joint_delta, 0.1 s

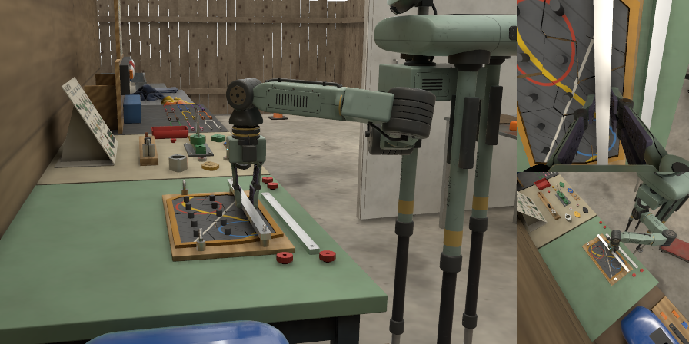R joints -77 105 80 117 -108 -92 -131, 629 118 51, 0 -1 -100, -100 0 0, 22. Torso joints 617. Base. Camera 864 1446 428, -19 -96 -22, -98 19 0

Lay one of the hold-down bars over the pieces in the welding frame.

R501502502501503499498479
